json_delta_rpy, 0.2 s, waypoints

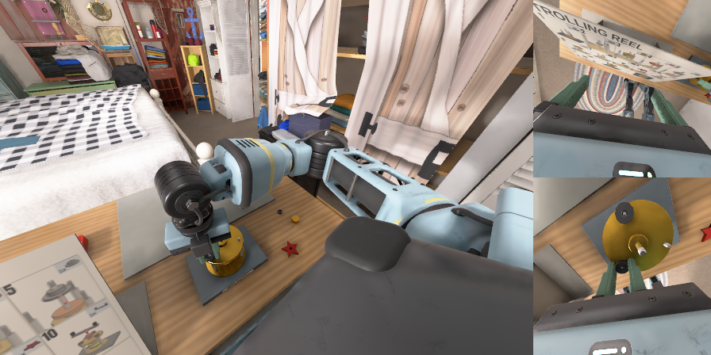R 419 -95 106, 1 0 -100, -35 -94 0, 21. L 436 283 338, 0 0 -100, 0 -100 0, 110. Base. Head -42 39. Camera 177 -56 504, 58 -52 -63, -66 -75 0

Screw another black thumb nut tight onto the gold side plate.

{"right": {"position": {"x": 0.7, "y": -0.9, "z": 0.1}, "rotation": {"roll": 0.4, "pitch": 0.1, "yaw": -29.0}, "grip": 0.07}, "left": {"position": {"x": 0.0, "y": -0.4, "z": 0.0}}, "base": {"forward": 0.0, "left": -0.1, "turn_left": 0.0}}
